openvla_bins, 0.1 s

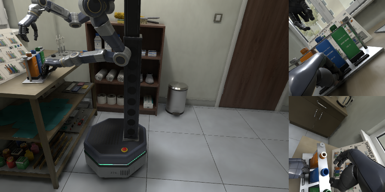R -691 -348 1073, -6 89 46, -44 39 -81, 39, tips 15 20 124, 24 74 125, 7 74 125, -10 40 66, -21 39 60. L -637 -156 1155, -62 70 36, 79 55 28, 0, tips 12 -48 121, 21 -49 125, 4 -53 127, -12 -47 121, -28 -49 110. Base. Camera 1199, 5 -89 -45

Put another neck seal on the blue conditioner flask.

126 124 146 127 141 134 104 128 128 128 128 128 128 128 128 128 128 128 128 128 128 128 128 128 128 128 128 128 0 128 128 128 128 128 128 128 128 128 128 128 128 128 128 128 128 128 128
